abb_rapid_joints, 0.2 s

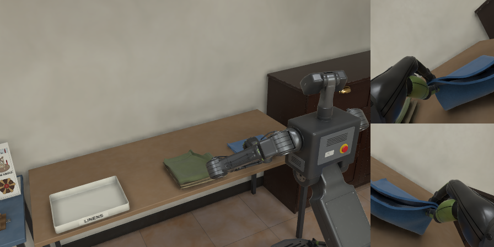R joints 46 52 -93 140 -36 -81 96, 408 -113 111, 66 16 -74, 74 5 67, 1, tips 15 36 126, 22 51 126, 4 52 128, -13 47 122, -28 49 109. L joints 48 52 -94 140 -34 -80 96, 412 112 113, 65 -16 -74, -74 6 -67, 0, tips 17 -36 125, 21 -52 126, 8 -50 127, -12 -47 121, -28 -49 109. Torso joints 382. Base. Camera -1015 1116 1166, 82 -35 -45, -42 -91 -6
T_ROB_R: MoveAbsJ [46.1,51.5,-93.2,140.1,-35.8,-81.0,95.8], vmax, fine, tool0;
T_ROB_R: g_MoveTo 0.6;
T_ROB_R: Set_thumb [14.9,35.7,125.6];
T_ROB_R: Set_index [21.5,50.9,125.6];
T_ROB_R: Set_middle [3.8,51.7,127.7];
T_ROB_R: Set_ring [-12.9,47.1,121.6];
T_ROB_R: Set_little [-27.6,49.2,109.5];
T_ROB_L: MoveAbsJ [47.8,51.9,-93.7,139.8,-34.5,-79.9,96.1], vmax, fine, tool0;
T_ROB_L: g_MoveTo 0.0;
T_ROB_L: Set_thumb [16.6,-36.1,125.4];
T_ROB_L: Set_index [20.6,-51.7,126.0];
T_ROB_L: Set_middle [8.2,-50.2,127.0];
T_ROB_L: Set_ring [-12.3,-47.1,121.5];
T_ROB_L: Set_little [-28.0,-49.2,109.3];
Set_torso [382.0];
Set_base [0.0,0.0,0.0];

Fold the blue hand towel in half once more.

T_ROB_R: MoveAbsJ [53.5,51.8,-88.6,139.9,-17.2,-78.9,93.3], vmax, fine, tool0;
T_ROB_R: g_MoveTo 0.0;
T_ROB_R: Set_thumb [19.7,74.1,106.9];
T_ROB_R: Set_index [18.8,32.1,116.8];
T_ROB_R: Set_middle [5.2,37.8,120.1];
T_ROB_R: Set_ring [-12.8,46.9,121.6];
T_ROB_R: Set_little [-27.5,49.2,109.4];
T_ROB_L: MoveAbsJ [54.1,51.7,-88.5,138.7,-16.6,-77.2,93.2], vmax, fine, tool0;
T_ROB_L: Set_thumb [19.2,-72.9,107.6];
T_ROB_L: Set_index [19.3,-32.6,117.1];
T_ROB_L: Set_middle [4.7,-38.1,120.2];
T_ROB_L: Set_little [-27.9,-49.1,109.3];
